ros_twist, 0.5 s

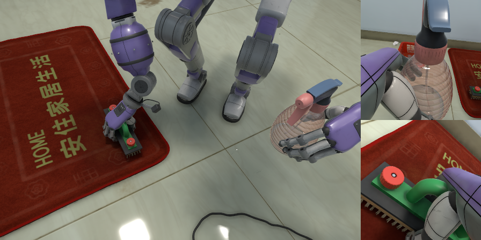R 349 -220 22, -6 -1 -100, 84 -54 -4, 46, tips 15 10 124, 20 71 125, 4 71 125, -12 70 122. L 359 249 366, -18 -58 -79, -96 27 2, 81, tips 16 -1 124, 21 -96 125, 4 -97 125, -12 -90 122. Base. Camera 761 123 775, -59 -20 -78, -42 90 9

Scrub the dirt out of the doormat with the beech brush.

right_twist: {linear: {x: -0.087, y: -0.125, z: -0.002}, angular: {x: 0.00, y: 0.00, z: 0.00}}
right_gripper: {position: 0.031}
right_thumb: {thumb_x: 0.000, thumb_y: 0.000, thumb_z: 0.000}
right_index: {index_x: 0.000, index_y: 0.000, index_z: 0.000}
right_middle: {middle_x: 0.000, middle_y: 0.000, middle_z: 0.000}
right_ring: {ring_x: 0.000, ring_y: 0.000, ring_z: 0.000}
left_twist: {linear: {x: 0.000, y: 0.000, z: 0.000}, angular: {x: 0.00, y: 0.00, z: 0.00}}
left_gripper: {position: 0.066}
left_thumb: {thumb_x: 0.000, thumb_y: 0.000, thumb_z: 0.000}
left_index: {index_x: 0.000, index_y: 0.000, index_z: 0.000}
left_middle: {middle_x: 0.000, middle_y: 0.000, middle_z: 0.000}
left_ring: {ring_x: 0.000, ring_y: 0.000, ring_z: 0.000}
cmd_vel: {linear: {x: 0.001, y: 0.001}, angular: {z: 0.003}}
